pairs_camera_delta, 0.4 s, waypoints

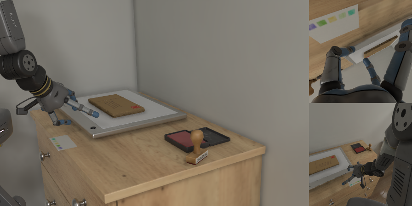R -233 29 1044, 38 52 77, 31 -85 42, 30, tips 0 -25 122, 96 0 108, 0 18 122, -92 0 112. Camera 385, -3 -96 -28

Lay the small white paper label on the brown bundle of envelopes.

position x=-29 y=+43 z=-55 rotation rx=+0.4 ry=-7.8 rz=-4.7 grip=-8 thumb thumb_x=+0 thumb_y=+4 thumb_z=+0 index index_x=-1 index_y=+0 index_z=+1 middle middle_x=+0 middle_y=+3 middle_z=+1 ring ring_x=-4 ring_y=+0 ring_z=-4
